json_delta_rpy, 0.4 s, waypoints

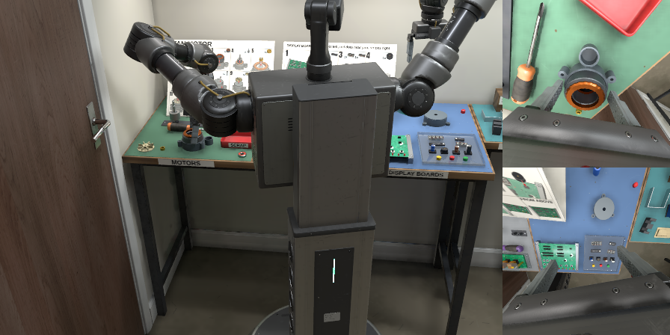R 441 -454 283, 0 0 -100, 0 -100 0, 110. L 492 351 47, -1 21 -98, -100 -4 0, 84. Base. Camera -1297 297 962, 86 -7 -51, -11 -99 -4

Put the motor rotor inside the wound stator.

{"right": {"position": {"x": 0.2, "y": 0.1, "z": 0.0}}, "left": {"position": {"x": -0.2, "y": 1.0, "z": 7.6}, "rotation": {"roll": 0.1, "pitch": 0.0, "yaw": 0.0}, "grip": 0.73}}
